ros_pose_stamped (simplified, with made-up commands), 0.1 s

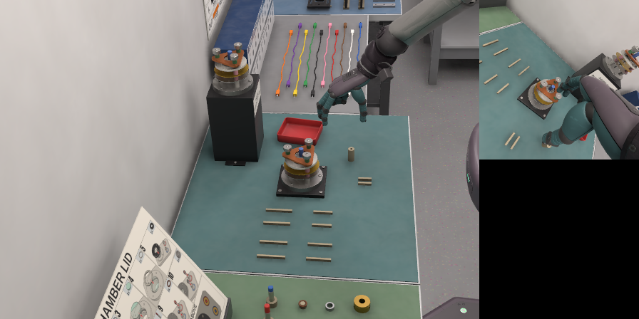R 462 -76 207, 1 1 -100, 98 20 1, 82, tips 15 -2 124, 24 95 125, 7 95 125, -10 41 66, -21 39 60. Base. Camera 308 1378 1180, 23 -77 -60, -97 -23 -8
pose: {position: {x: 0.4618, y: -0.0755, z: 0.2070}, orientation: {x: -0.630, y: -0.776, z: -0.009, w: 0.000}}
gripper: {position: 0.0821}
thumb: {thumb_x: 0.0147, thumb_y: -0.0019, thumb_z: 0.1243}
index: {index_x: 0.0240, index_y: 0.0952, index_z: 0.1255}
middle: {middle_x: 0.0067, middle_y: 0.0951, middle_z: 0.1252}
ring: {ring_x: -0.0103, ring_y: 0.0406, ring_z: 0.0655}
little: {little_x: -0.0210, little_y: 0.0394, little_z: 0.0597}
base: {forward: 0.0000, left: 0.0000, turn_left: 0.000}

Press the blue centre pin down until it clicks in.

pose: {position: {x: 0.4489, y: -0.0746, z: 0.2126}, orientation: {x: -0.617, y: -0.787, z: -0.009, w: 0.000}}
gripper: {position: 0.0903}
thumb: {thumb_x: 0.0147, thumb_y: -0.0060, thumb_z: 0.1243}
index: {index_x: 0.0240, index_y: 0.0995, index_z: 0.1254}
middle: {middle_x: 0.0067, middle_y: 0.0994, middle_z: 0.1252}
ring: {ring_x: -0.0103, ring_y: 0.0406, ring_z: 0.0652}
little: {little_x: -0.0216, little_y: 0.0394, little_z: 0.0598}
